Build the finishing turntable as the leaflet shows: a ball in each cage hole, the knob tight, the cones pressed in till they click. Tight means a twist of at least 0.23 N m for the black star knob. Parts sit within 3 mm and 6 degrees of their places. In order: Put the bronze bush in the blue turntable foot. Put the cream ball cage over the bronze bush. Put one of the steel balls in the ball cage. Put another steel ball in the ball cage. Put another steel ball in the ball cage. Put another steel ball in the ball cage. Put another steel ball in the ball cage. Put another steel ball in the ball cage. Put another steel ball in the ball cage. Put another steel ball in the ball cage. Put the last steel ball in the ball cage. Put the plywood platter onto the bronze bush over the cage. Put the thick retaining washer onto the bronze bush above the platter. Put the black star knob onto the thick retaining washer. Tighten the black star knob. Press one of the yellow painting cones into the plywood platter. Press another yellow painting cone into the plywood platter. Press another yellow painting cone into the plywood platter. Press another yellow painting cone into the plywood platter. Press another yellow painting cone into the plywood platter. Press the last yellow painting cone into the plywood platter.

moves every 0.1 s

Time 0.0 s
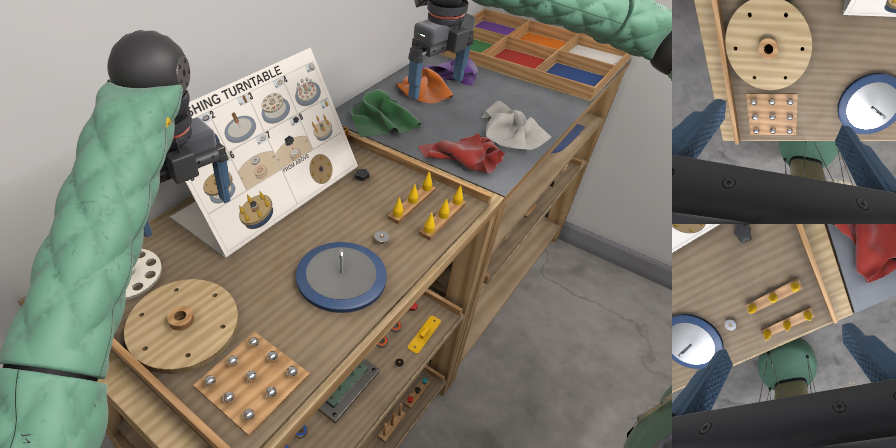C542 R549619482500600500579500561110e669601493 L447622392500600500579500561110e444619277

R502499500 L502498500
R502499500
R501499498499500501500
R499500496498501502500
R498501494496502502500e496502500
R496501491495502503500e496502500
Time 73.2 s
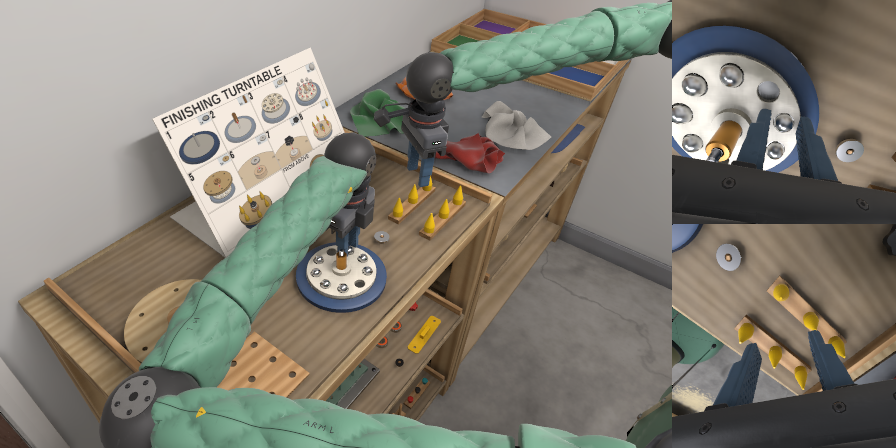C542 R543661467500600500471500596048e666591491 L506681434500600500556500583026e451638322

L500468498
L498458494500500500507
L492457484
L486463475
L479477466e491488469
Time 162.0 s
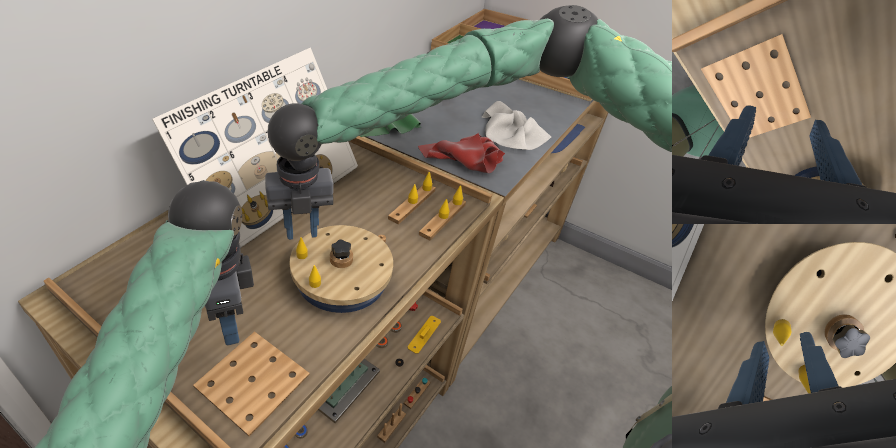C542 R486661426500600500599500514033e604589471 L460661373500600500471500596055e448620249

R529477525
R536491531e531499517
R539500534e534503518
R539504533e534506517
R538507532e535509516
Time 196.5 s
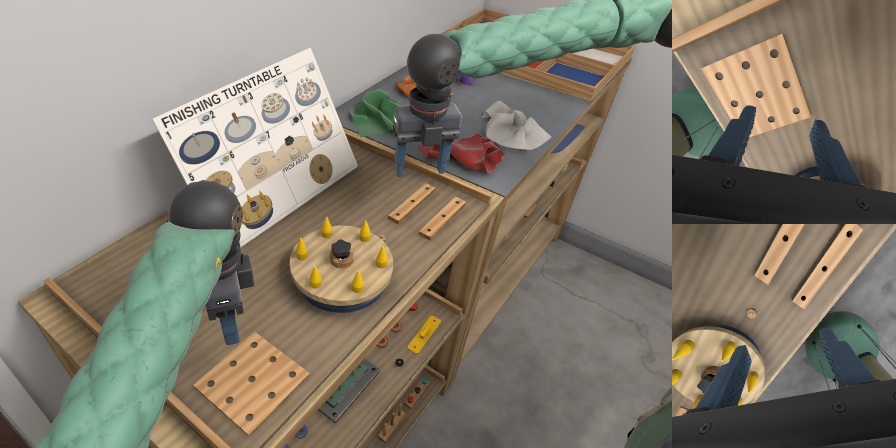C542 R540646451500600500599500513070e661585490 L460661373500600500471500596055e448619248

hold
R502498500
hold
hold
hold
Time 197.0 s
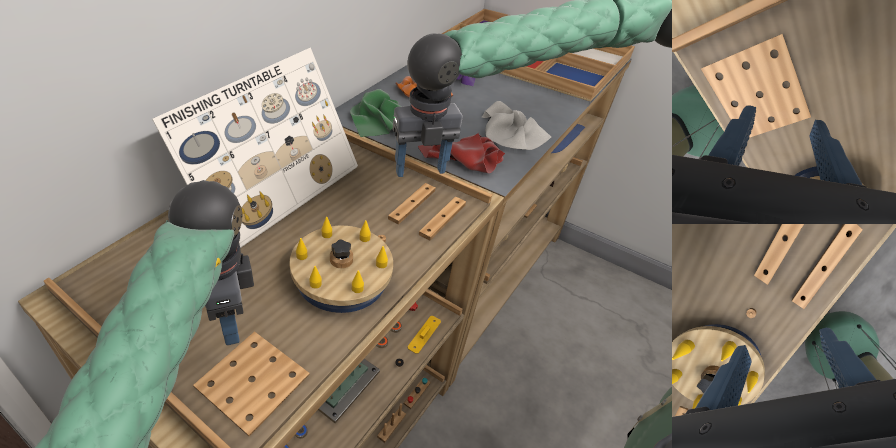C542 R540646451500600500599500513070e661585490 L460661373500600500471500596055e448619248

hold
hold
hold
hold
hold
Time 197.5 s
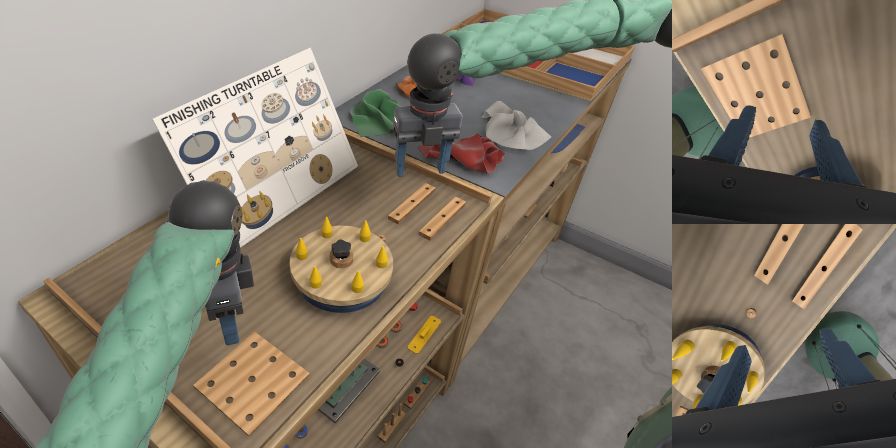C542 R540646451500600500599500513070e661585490 L460661373500600500471500596055e448619248

done
